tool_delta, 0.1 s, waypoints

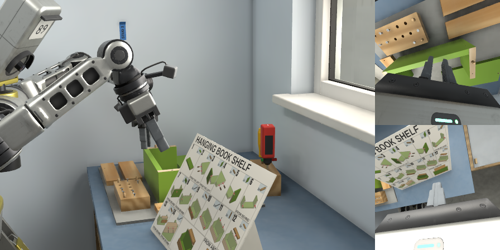R -60 280 1070, 41 91 9, 22 0 -98, 0. L -154 454 1742, 3 100 0, 28 -1 96, 22. Base. Camera 613, -1 22 98, 100 3 0

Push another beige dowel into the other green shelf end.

R501500500500500501500 L494351505500499500500 B500500500
